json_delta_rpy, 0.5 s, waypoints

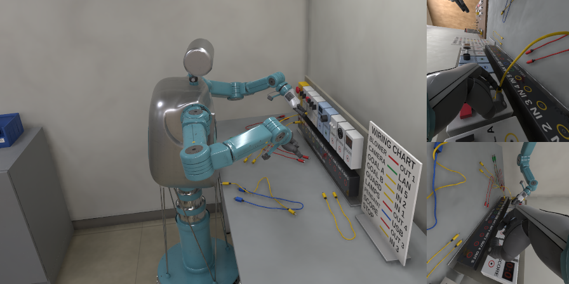R 443 -335 229, 67 1 -74, -1 100 0, 12, tips 17 28 106, 18 66 107, 7 44 74. L 597 129 180, 64 0 -76, -1 100 0, 2, tips 18 -34 106, 18 -58 107, 6 -45 62. Base. Camera 87 -1580 921, 3 90 -44, 99 -8 -9

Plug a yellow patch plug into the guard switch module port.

{"right": {"position": {"x": 0.5, "y": 0.1, "z": 0.0}, "thumb": {"thumb_x": 0.8, "thumb_y": -0.1, "thumb_z": 0.1}, "index": {"index_x": -0.1, "index_y": 0.5, "index_z": 0.1}, "middle": {"middle_x": 0.0, "middle_y": 0.0, "middle_z": 0.1}}, "left": {"position": {"x": 4.3, "y": 0.1, "z": 0.8}, "rotation": {"roll": 0.0, "pitch": -0.1, "yaw": 0.0}, "grip": 0.00, "thumb": {"thumb_x": 0.3, "thumb_y": -12.9, "thumb_z": -6.3}, "index": {"index_x": 2.2, "index_y": 12.1, "index_z": -7.3}, "middle": {"middle_x": 0.0, "middle_y": 0.7, "middle_z": 0.8}}, "base": {"forward": 0.0, "left": 0.7, "turn_left": 0.0}}
